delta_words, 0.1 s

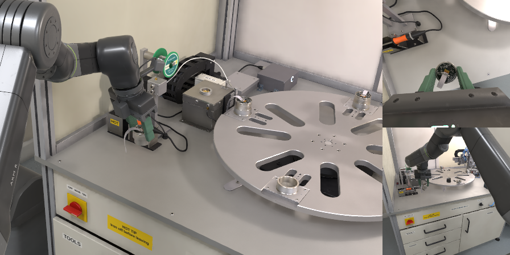R -73 707 1187, 22 95 22, 71 0 -70, 46. Camera 838, 3 50 86, 100 -6 0

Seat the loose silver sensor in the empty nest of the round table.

R right 51 up 7 near 17 ccw 7 close 12
